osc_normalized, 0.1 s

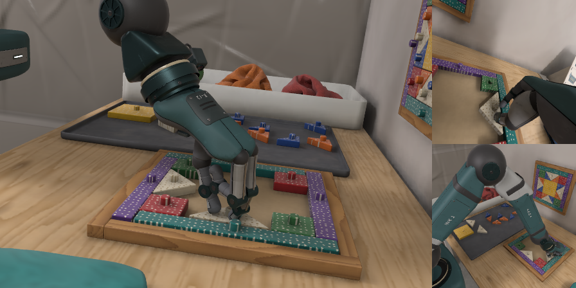R 569 -202 824, 11 13 -99, 80 -60 0, 5, tips 14 32 123, 16 61 125, 6 44 70. Base. Camera 586 -661 1033, -7 96 -28, 99 10 9

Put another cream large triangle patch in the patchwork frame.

[0.007, 0.002, 0.044, -0.008, -0.002, 0.016, 0.80, 0.000, -0.012, 0.003, 0.001, 0.008, 0.003, 0.000, -0.003, 0.009, 0.000, 0.000, 0.000]
